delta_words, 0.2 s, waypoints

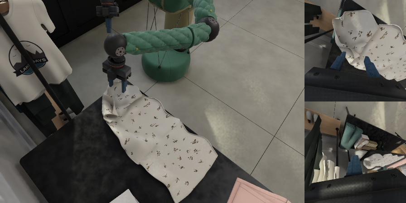R -228 714 934, -1 82 -57, 99 -7 -11, 0. L -143 707 541, -8 98 -15, 88 0 -48, 57. Camera 1680, 1 84 55, 100 -2 0

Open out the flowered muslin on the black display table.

R right 0 tipaway 0 open 1 L left 10 down 9 near 25 tipnear 1 ccw 10 close 3
